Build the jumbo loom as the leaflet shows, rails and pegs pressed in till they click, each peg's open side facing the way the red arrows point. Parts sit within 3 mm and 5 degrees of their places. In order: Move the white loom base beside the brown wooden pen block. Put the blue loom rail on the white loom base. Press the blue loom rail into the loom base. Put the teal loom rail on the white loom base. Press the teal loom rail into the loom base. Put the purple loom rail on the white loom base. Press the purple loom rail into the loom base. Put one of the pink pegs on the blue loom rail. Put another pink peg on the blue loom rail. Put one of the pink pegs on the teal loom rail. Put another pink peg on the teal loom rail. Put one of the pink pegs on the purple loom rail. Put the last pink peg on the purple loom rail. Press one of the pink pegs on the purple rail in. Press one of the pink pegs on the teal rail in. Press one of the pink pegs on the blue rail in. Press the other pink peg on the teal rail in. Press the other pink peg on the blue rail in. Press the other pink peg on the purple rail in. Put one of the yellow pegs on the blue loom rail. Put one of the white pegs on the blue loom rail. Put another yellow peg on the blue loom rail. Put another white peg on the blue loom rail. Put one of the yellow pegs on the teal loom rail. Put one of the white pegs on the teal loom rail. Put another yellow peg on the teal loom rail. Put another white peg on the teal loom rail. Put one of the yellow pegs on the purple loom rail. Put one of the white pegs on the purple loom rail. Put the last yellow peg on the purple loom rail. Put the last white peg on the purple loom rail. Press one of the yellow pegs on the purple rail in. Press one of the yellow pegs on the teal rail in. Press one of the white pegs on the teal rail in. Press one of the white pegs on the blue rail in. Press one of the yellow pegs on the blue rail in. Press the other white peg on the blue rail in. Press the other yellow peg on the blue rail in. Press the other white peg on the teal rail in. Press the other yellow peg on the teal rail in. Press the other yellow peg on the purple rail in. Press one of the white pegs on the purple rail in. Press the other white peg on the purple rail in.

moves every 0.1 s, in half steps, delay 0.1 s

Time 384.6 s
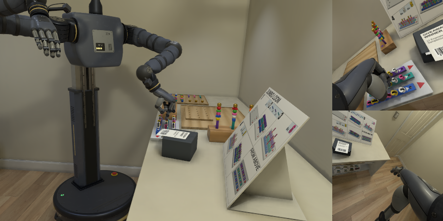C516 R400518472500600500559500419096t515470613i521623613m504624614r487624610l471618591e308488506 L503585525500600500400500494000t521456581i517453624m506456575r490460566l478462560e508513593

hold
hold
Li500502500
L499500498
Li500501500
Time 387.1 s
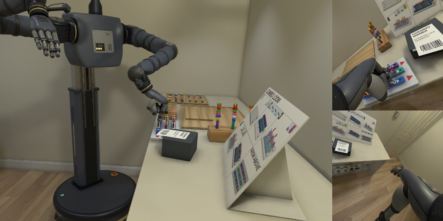C516 R400518471500600500559500419096t515470613i521623613m504624614r487624610l471618591e308489506 L494586520500600500400500494000t521456581i518453624m506456575r490460566l478462560e503514588

L504500502
hold
L498500501
L496504501
L495510504
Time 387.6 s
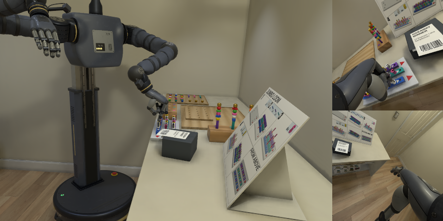C516 R400518471500600500559500419096t515470613i521623613m504624614r487624610l471618591e308489506 L494586520500600500400500494000t521456581i518452624m506456575r490460566l478462560e503514588

L498510504
R501500502 L500506503
L502506506i499499500
L506506511
L504510509i499498501
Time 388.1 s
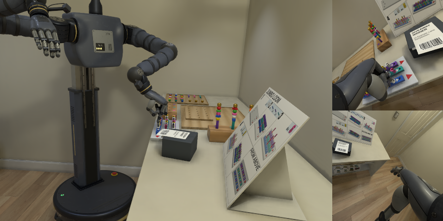C516 R400518472500600500559500419096t515470613i521623613m504624614r487624610l471618591e308489506 L494587520500600499400500494000t521456581i518454624m506456575r490460566l478462560e503515588

L501516504
L498522504
L498526504i499496501
L498524501
L498518504
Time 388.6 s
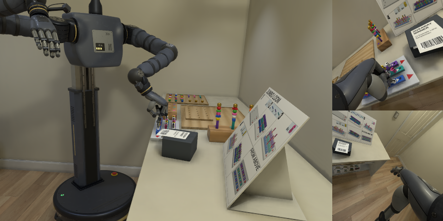C516 R400518472500600500559500419096t515470613i521623613m504624614r487624610l471618591e308489506 L494589521501600499400500494000t521456581i518457623m506456575r490460566l478462560e503516589

L498496504
L499476508i498493503
L502474526i499494502
L500486543i500500501e527486525
L501498534
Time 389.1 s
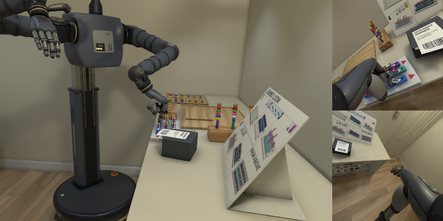C516 R400519471500600500559500419096t515470613i521623613m504624614r487624610l471618591e308489506 L494586523500600499400500494000t521456581i517450625m506456575r490460566l478462560e505515591

Li500502499
L500500500
hold
hold
hold
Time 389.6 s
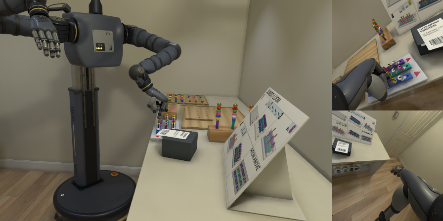C516 R400518471500600500559500419096t515470613i521623613m504624614r487624610l471618591e308488506 L494585528500600500400500494000t521456581i518454624m506456575r490460566l478462560e508514593

L500506500
L499512498
L501518502
R500500500 L504520505
L504524505i500498501
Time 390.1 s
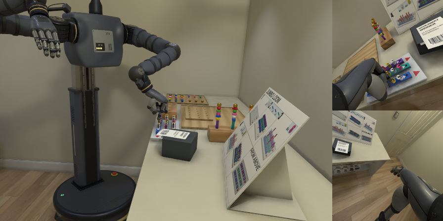C516 R400518471500600500559500419096t515470613i521623613m504624614r487624610l471618591e308488506 L494587528500600499400500494000t521456581i518455624m506456575r490460566l478462560e507515593

L501528504i500498501
L500524503
L500520503i499496501
L497500502i499495502
L498482507i498492503
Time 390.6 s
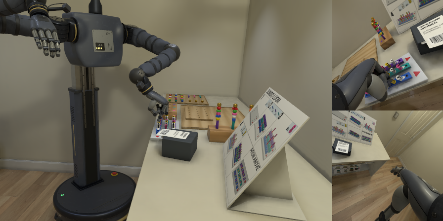C516 R400518472500600500559500419096t515470613i521623613m504624614r487624610l471618591e308488506 L495589528501600498400501494000t521456581i518457623m506456575r490460566l478462560e507516593

L499480526i499495502
L502486552i500499500e527488529
L503494566e532490539
L503496560i500501500
L501498534
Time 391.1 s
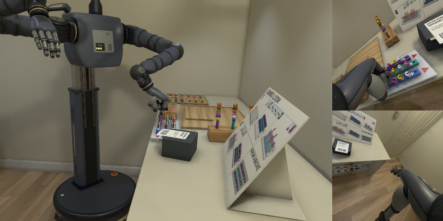C516 R400518472500600500559500419096t515470613i521623613m504624614r487624610l471618591e308489506 L494586537500600499400500494000t521456581i517452624m506456575r490460566l478462560e512514599

L501500512i500501500
hold
hold
L500506500
L500512500
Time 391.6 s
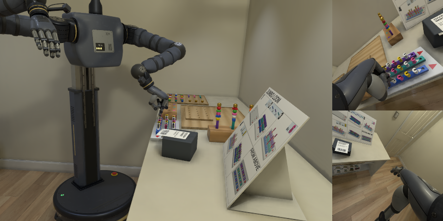C516 R400518471500600500559500419096t515470613i521623613m504624614r487624610l471618591e308488506 L495586542500600500400500494000t521456581i517452625m506456575r490460566l478462560e514514602

L501516504
L503518508
L502524509i500498501
L502528506
L501524502
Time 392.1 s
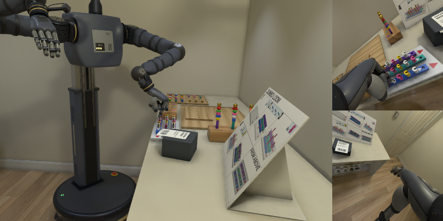C516 R400518472500600500559500419096t515470613i521623613m504624614r487624610l471618591e308488506 L495589542500600499400500494000t521456581i518455623m506456575r490460566l478462560e514516603

L498520504
L498500504
L500482510i499495502
L499480528i498495502e515482516
L495486546i499499500
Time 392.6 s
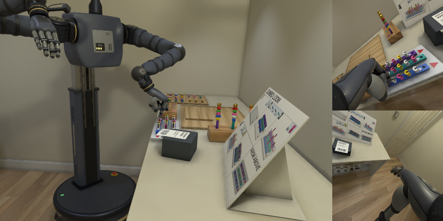C516 R400519471500600500559500419096t515470613i521623613m504624614r487624610l471618591e308489506 L495588543500600499400500494000t521456581i518452625m506456575r490460566l478462560e515516604

L495496536i500501500
hold
hold
hold
L500500500
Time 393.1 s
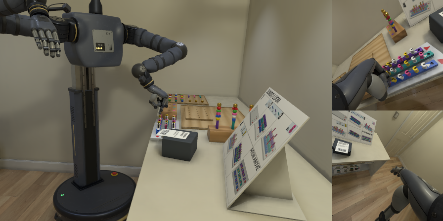C516 R400518472500600500559500419096t515470613i521623613m504624614r487624610l471618591e308488506 L494586549500600499400500494000t521456581i517452625m506456575r490460566l478462560e517514607

L500498503
L501500502
L500504497
L499508496
L498508497
